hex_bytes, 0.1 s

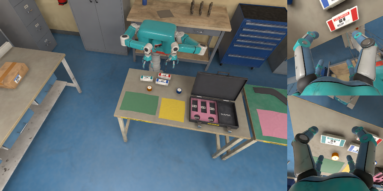R 46 1188 1252, 0 100 0, 78 0 -62, 106, tips 0 -60 123, 59 0 124, 0 59 124, -59 0 124. L 303 1176 1250, 1 100 0, -99 1 -15, 104, tips 0 60 124, 58 0 124, 0 -58 124, -58 0 124. Base. Camera 1360, 0 82 58, 100 -1 0

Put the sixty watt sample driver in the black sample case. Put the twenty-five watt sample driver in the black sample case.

77386D8ED81D8008AB2A480080080080080080080080080080080080082488D8B07F480B72329F800800800800800800800800800800800800800800800
